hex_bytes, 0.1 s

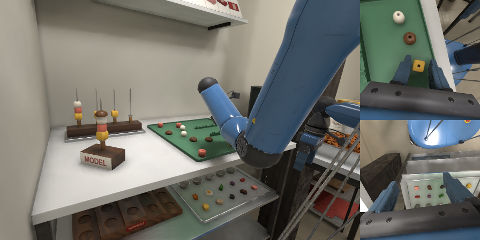R 497 312 637, -4 100 6, -78 0 -62, 94. L 232 234 701, 56 82 11, 19 0 -98, 38. Camera 1129, 2 26 97, 100 -6 0

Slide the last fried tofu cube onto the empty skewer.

8008008008008008000007C97F7856800800800985
